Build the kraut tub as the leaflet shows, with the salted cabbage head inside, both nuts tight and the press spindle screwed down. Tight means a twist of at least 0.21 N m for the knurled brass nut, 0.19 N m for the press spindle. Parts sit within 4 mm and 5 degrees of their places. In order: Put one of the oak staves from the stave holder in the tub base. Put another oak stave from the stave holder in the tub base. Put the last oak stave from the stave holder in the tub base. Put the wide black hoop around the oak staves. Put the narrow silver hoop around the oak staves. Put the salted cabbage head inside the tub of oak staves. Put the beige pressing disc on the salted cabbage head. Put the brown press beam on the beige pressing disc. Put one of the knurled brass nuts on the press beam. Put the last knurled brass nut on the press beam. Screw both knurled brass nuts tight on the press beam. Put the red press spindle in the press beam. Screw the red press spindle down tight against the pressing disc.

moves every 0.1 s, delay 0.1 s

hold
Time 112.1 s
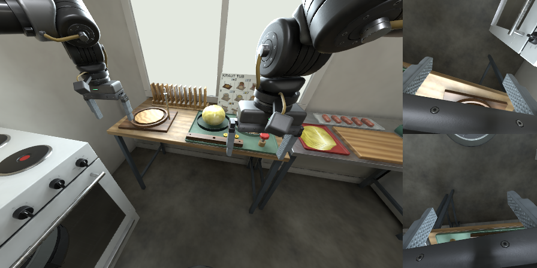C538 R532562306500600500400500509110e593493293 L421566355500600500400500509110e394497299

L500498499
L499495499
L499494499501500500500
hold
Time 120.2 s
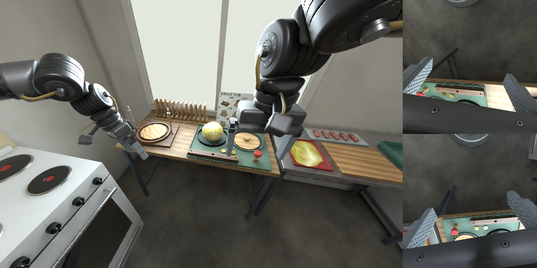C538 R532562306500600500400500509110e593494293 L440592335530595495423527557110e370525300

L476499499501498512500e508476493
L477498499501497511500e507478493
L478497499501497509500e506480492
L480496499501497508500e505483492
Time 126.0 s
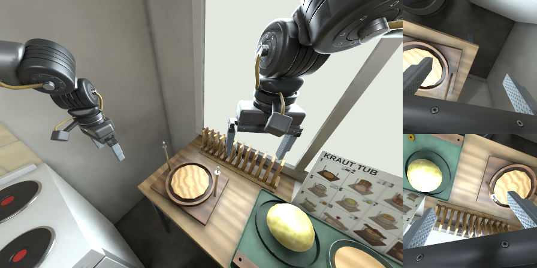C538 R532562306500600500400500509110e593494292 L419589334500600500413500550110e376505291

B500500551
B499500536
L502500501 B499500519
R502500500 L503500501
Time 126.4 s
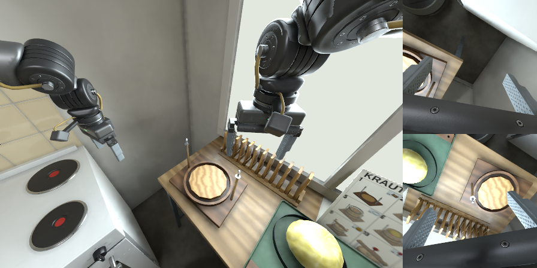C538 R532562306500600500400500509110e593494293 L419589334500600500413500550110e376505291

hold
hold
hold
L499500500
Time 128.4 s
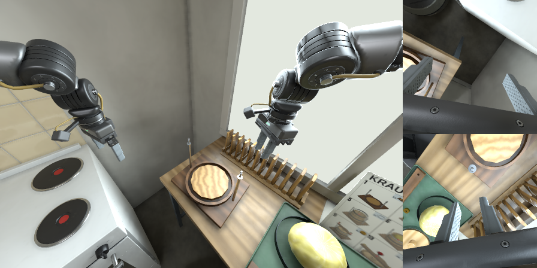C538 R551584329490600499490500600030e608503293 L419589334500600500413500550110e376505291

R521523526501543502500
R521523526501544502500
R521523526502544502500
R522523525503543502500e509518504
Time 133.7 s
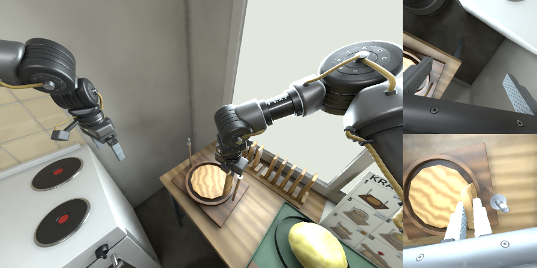C538 R532621335517597519575500434012e570520315 L419589334500600500413500550110e376505291

hold
R500501500
R501503501
R502504502
R501505501
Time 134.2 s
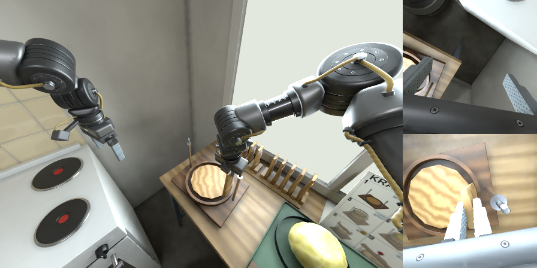C538 R532622336517597519575500433012e570521315 L419589334500600500413500550110e376505291

R500506500
R500506500
R499505500
R499505500
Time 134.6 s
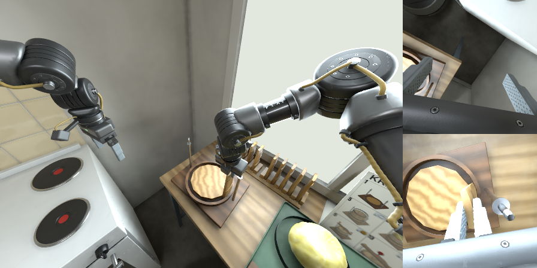C538 R532624336517597519575500433012e570523316 L419589334500600500413500550110e376505291

R499505500
R500505500
R500506500
R500506500
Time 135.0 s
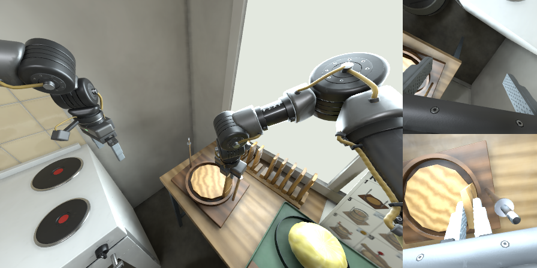C538 R532626336517597519575500433012e570525316 L419589334500600500413500550110e376505291

R500505500
R500505500
R500500500
hold
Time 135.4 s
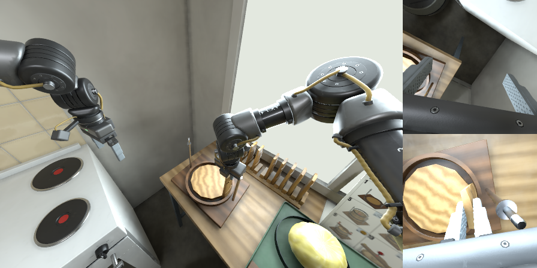C538 R532628336517597519575500433012e569527317 L419589334500600500413500550110e376505292

hold
hold
hold
hold
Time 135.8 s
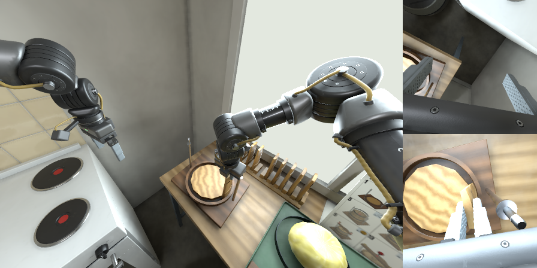C538 R532628336517597519575500433012e569526317 L419589334500600500413500550110e376505291

R500500500500500500514
R500500500500500500513
hold
hold
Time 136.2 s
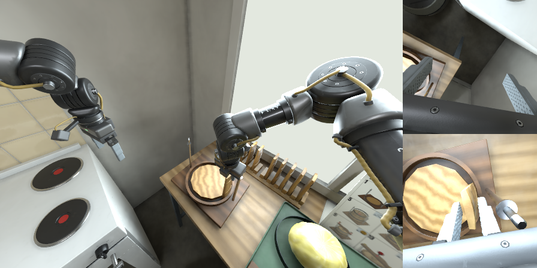C538 R532628336517597519575500433026e569527317 L419589334500600500413500550110e376505291

hold
R500495500
R500489500500500500505
R502484503
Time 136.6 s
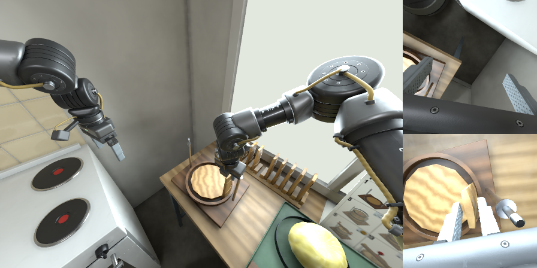C538 R532627336517597519575500433025e569526317 L419589334500600500413500550110e376505291

R505481506
R512485515
R521493526500501500500
R530500535500502499500
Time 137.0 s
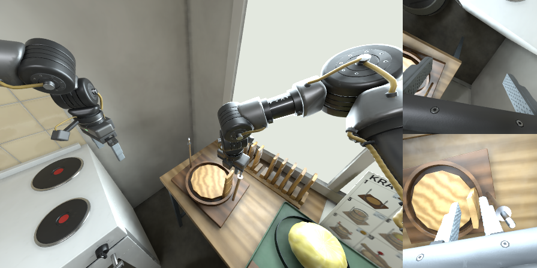C538 R535620341517597519575500433030e573522315 L419589334500600500413500550110e376505292

R536501541500502499500
R542501538501502500500e522503498
R547500532501502500500
R552499525501502500500
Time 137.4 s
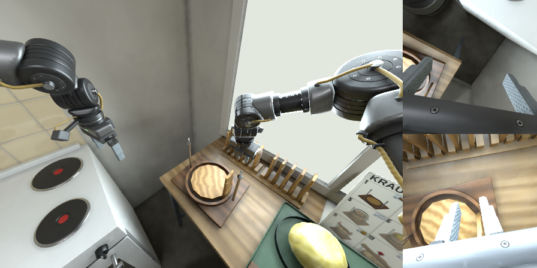C538 R551621357518597518572499431030e581524314 L419589334500600500413500550110e376505291

R555500518501502500500
R557501511501502500500
R558501506500502500500e541509488
R555501503500502500500
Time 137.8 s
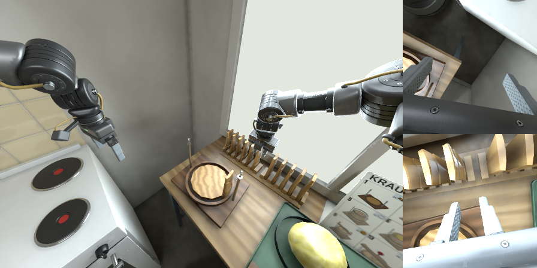C538 R574621364518597518570500429030e595525312 L419589334500600500413500550110e376505291

R548501500
R535501498501501499500
R523500498
R511500499
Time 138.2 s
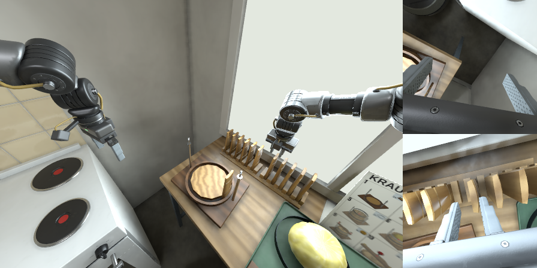C538 R593622364519597518569500428030e609528306 L419589334500600500413500550110e376505291

R503500500500501500500
R500500500
hold
hold
R500503500
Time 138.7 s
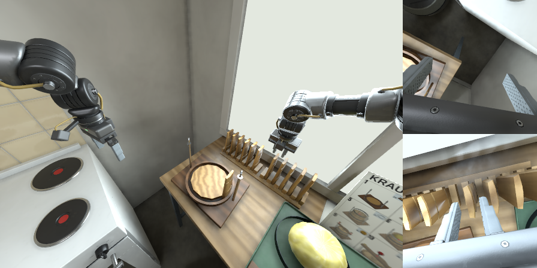C538 R595622364519596518568500427030e611528305 L419589334500600500413500550110e376505291

R500508500
R500515500e504516503
R500521501e504521504
R501521500
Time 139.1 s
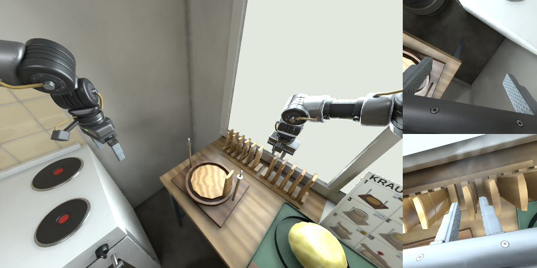C538 R595626364519596518568500427030e612531306 L419589334500600500413500550110e376505292

R500516500500500501470
R499509500
hold
hold
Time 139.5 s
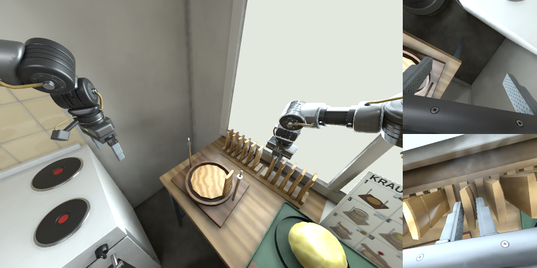C538 R594632364518597518568500427014e612537307 L419589334500600500413500550110e376505291

hold
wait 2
R500495500
R500489499
R499479498
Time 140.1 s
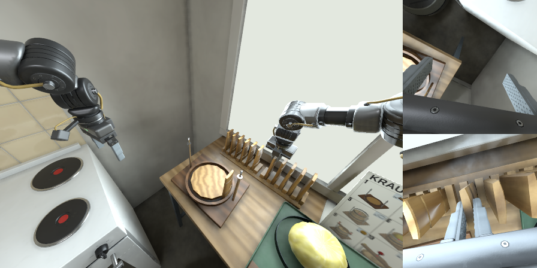C538 R594631364519597517568500427012e612536307 L419589334500600500413500550110e376505291

R497470497
R489470490
R478479480
R468489471500498500500
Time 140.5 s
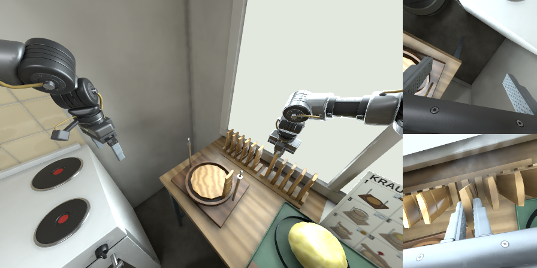C538 R592621362518597518568501427012e613530305 L419589334500600500413500550110e376505291

R459493466499495500500e490487501
R454495469499485500500
R450495477499472500500
R448497485500465500500
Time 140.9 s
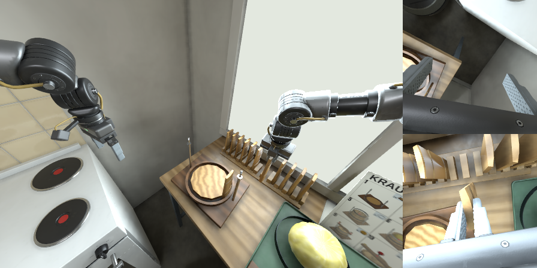C538 R576617350517597520576500434012e610524305 L419589334500600500413500550110e376505291

R449499493500465500500
R452502499500475500500
R457505504500487500500e469501514
R462508506500495501500e468502513
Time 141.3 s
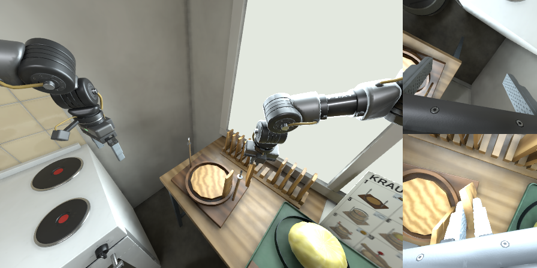C538 R555617346507597525597500475012e601523309 L419589334500600500413500550110e376505292

R467509506e471506512
R476509505
R485508504500500500500
R492506502
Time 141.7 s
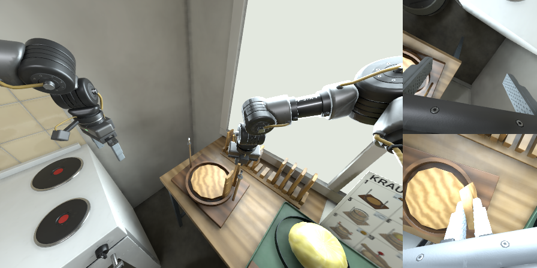C538 R541621348505597525598500479012e589526314 L419589334500600500413500550110e376505291

hold
hold
R500499499
hold
hold
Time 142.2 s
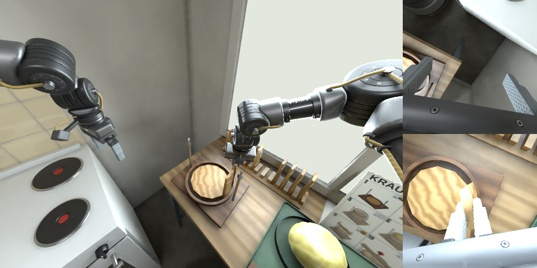C538 R539622349505597525598500480012e587527315 L419589334500600500413500550110e376505291

R500500500
R498501499
R496502498
R496504498
R498505499
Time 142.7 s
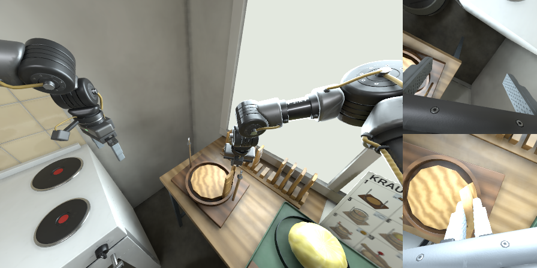C538 R538623348505597525598500480012e586527315 L419589334500600500413500550110e376505291

R500505500
R500505500
R500505500
R499505500
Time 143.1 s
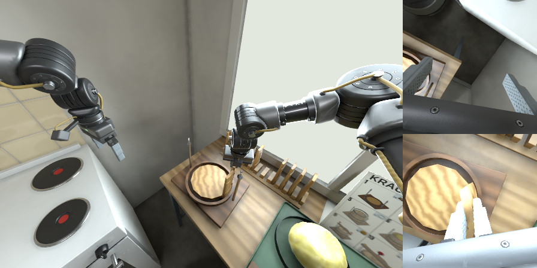C538 R538625348505597525598500480012e585529316 L419589334500600500413500550110e376505291

R499505500
R499506499
R499506500
R499506500
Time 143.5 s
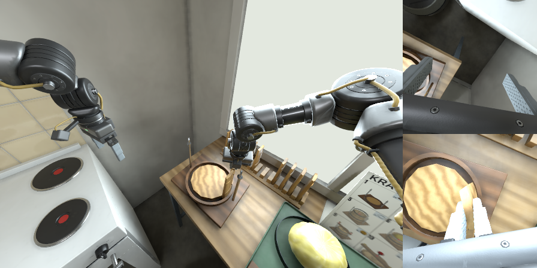C538 R537628348506597525598500480012e585531316 L419589334500600500413500550110e376505291

R499505500
R500505500
R500503500
R500500500
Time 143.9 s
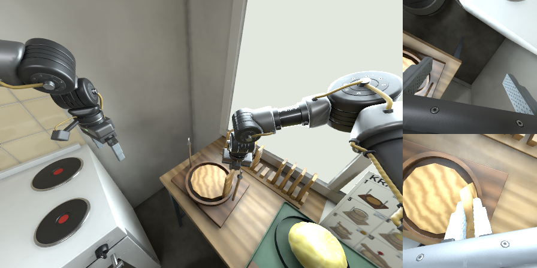C538 R537630348506597525598499479012e584533317 L419589334500600500413500550110e376505292

hold
hold
hold
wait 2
R499500500500500500514
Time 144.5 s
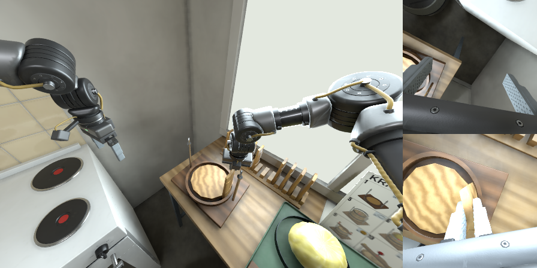C538 R537630348506597525598500479012e584533317 L419589334500600500413500550110e376505291

hold
hold
R501500500500500501500
R501499499
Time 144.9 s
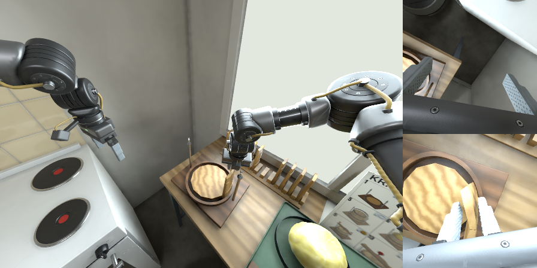C538 R537630348506597525598499479026e584533317 L419589334500600500413500550110e376505291

R501493499
R501486500500500500504
R504478501500501500500
R511474501500503500500
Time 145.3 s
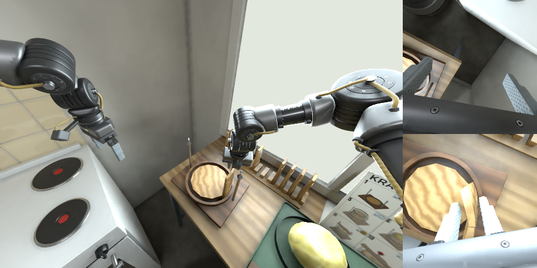C538 R537627348505597525598500479030e585531316 L419589334500600500413500550110e376505291

R527476503500507500500
R543480505500512500500
R554483507500515500500
R559486508500516500500e538490481
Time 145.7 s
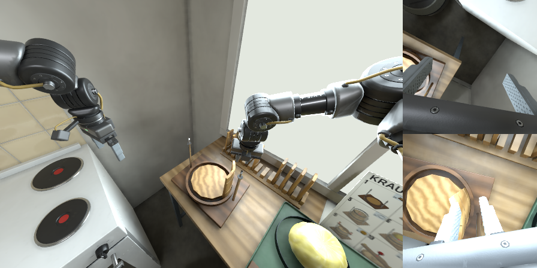C538 R548617350508597524595500470030e594524312 L419589334500600500413500550110e376505291

R561492509500516500500
R561500508500516500500
R561508508500517500500
R559513507500516500500
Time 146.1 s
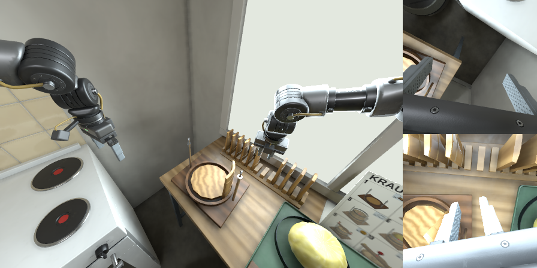C538 R574613353513597522585501448030e610523305 L419589334500600500413500550110e376505292

R554515506500515499500
R545515505500513499500e516509492
R532512503501509499500
R519507502501505500500
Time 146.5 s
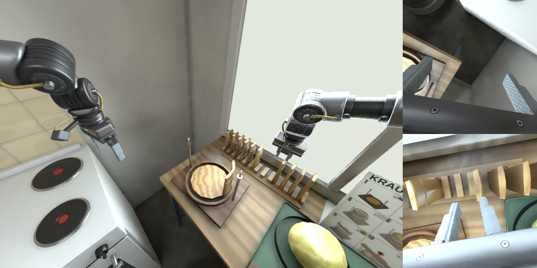C538 R596620356517597518572500431030e619529300 L419589334500600500413500550110e376505291

R508503501
hold
hold
hold
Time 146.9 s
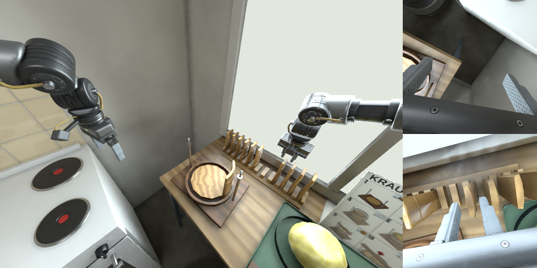C538 R601621356518597518569501427030e622530299 L419589334500600500413500550110e376505291

R500505500
R500511500
R500518500500501499500
R500521501
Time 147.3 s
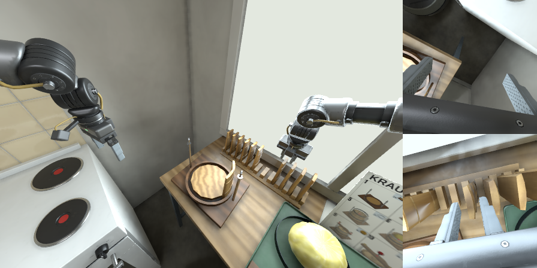C538 R601625357518597518569501427030e622532300 L419589334500600500413500550110e376505292

R500519500
R500514500499500500470
R500508499
hold
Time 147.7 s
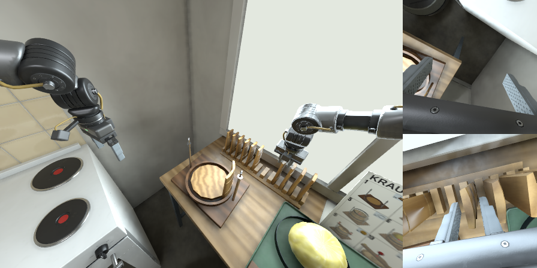C538 R601632357519597517568499427030e621537302 L419589334500600500413500550110e376505291

hold
hold
hold
R499498500
R499493500
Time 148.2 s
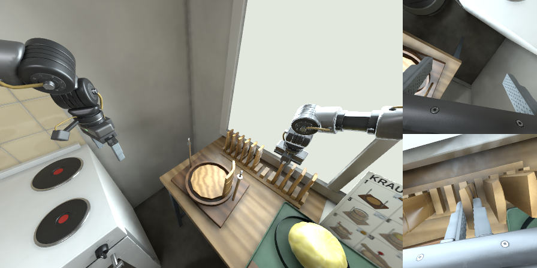C538 R601632356519597517568499427012e621537302 L419589334500600500413500550110e376505291

R499486500
R499476499
R496469496
R487473488
